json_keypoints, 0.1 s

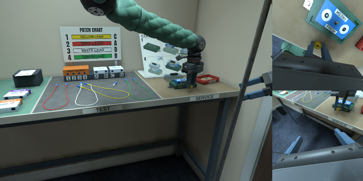R 498 -138 97, 49 71 -51, 84 -53 8, 110. L 749 -35 33, 0 0 -100, 50 -87 0, 25. Base. Camera -96 322 341, 93 -8 -36, -8 -100 1
{"right": {"points": [438.8, -222.7, 157.8, 443.3, -103.3, 91.9, 552.7, -172.7, 101.8]}, "left": {"points": [749.1, -35.7, 152.7, 760.3, -54.9, 32.7, 738.2, -16.1, 32.7]}, "base": [0.0, 0.0, 0.000]}

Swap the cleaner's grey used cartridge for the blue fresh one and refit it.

{"right": {"points": [438.4, -222.4, 157.8, 443.0, -103.0, 91.8, 552.4, -172.5, 101.7]}, "left": {"points": [758.0, -34.3, 187.2, 763.4, -42.6, 67.2, 752.6, -25.5, 67.3]}}
